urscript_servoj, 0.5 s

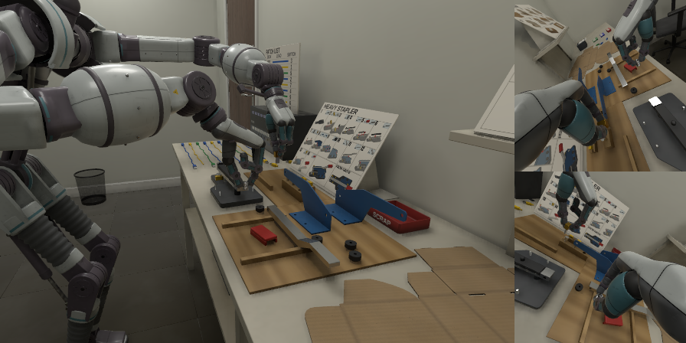R joints 38 72 -22 125 49 -61 37, 615 -366 120, 4 1 -100, 99 14 4, 1, tips 21 43 153, 24 73 154, 9 55 79. L joints 115 19 -103 86 93 -42 -3, 745 -159 144, -1 4 -100, -35 94 4, 0, tips 22 -44 153, 24 -74 155, 9 -56 79. Torso joints 468. Camera 534 -1143 385, 14 95 -30, 99 -14 0
servoj([0.6586, 1.2506, -0.3890, 2.1750, 0.8478, -1.0605, 0.6484]) # right
rq_move(253) # right
set_thumb([0.021, 0.043, 0.153]) # right
set_index([0.024, 0.073, 0.154]) # right
set_middle([0.009, 0.055, 0.079]) # right
servoj([2.0034, 0.3274, -1.7994, 1.5089, 1.6164, -0.7390, -0.0498]) # left
rq_move(255) # left
set_thumb([0.022, -0.044, 0.153]) # left
set_index([0.024, -0.074, 0.155]) # left
set_middle([0.009, -0.056, 0.079]) # left
set_torso([0.468])

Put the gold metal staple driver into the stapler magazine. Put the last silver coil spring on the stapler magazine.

servoj([0.7891, 1.0803, -0.4915, 2.2674, 0.7283, -1.2654, 0.7131]) # right
rq_move(255) # right
set_thumb([0.024, 0.052, 0.151]) # right
set_index([0.025, 0.064, 0.151]) # right
set_middle([0.009, 0.056, 0.079]) # right
servoj([2.0596, 0.5305, -1.8614, 1.8262, 1.4714, -0.6857, 0.1311]) # left
set_thumb([0.023, -0.054, 0.150]) # left
set_index([0.026, -0.063, 0.152]) # left
set_torso([0.467])
